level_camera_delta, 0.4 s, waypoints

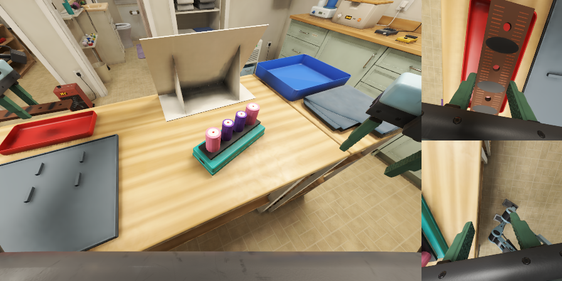R 279 207 135, 0 100 0, 66 1 -75, 58. L -563 274 350, 0 100 0, 32 0 -95, 49. Base. Head 0 51. Camera 385, 0 77 63, 100 0 0

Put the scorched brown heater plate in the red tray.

R500500500500500500500 L500541503500500500490
